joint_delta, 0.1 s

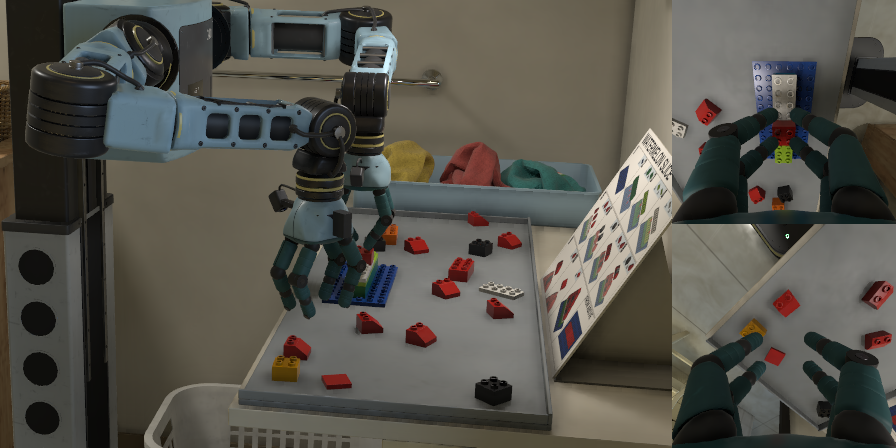R joints 35 87 -44 127 83 -84 -11, 361 -340 100, 0 0 -100, 64 77 1, 42, tips 18 -30 131, 19 29 131, -19 30 131, -19 -29 131. L joints 91 14 -101 103 -92 80 -92, 381 -23 95, 0 0 -100, -100 2 0, 11, tips 19 14 131, 19 -14 131, -19 -14 131, -19 14 131. Torso joints 683. Base. Camera 552 -1675 559, -12 96 -26, 99 13 3

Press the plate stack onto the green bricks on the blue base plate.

R499500500500499501500501t500499500i500501500m500500500r500500500 L502553492540494497487501t500500500i500500500m500500500r500500500 B500500500
